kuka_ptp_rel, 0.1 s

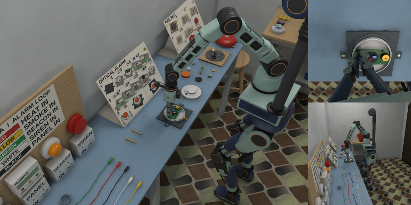R joints -45 42 -2 102 3 35 19, 392 343 853, 0 0 -100, 37 -93 0, 5. Torso joints 380. Base. Camera -217 1255 2046, 43 -55 -71, -79 -61 -1

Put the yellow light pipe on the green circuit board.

PTP_REL {A1 0.01, A2 0.14, A3 0.01, A4 0.01, A5 0.01, A6 -0.15, A7 -0.01}
GRIP(0.0)
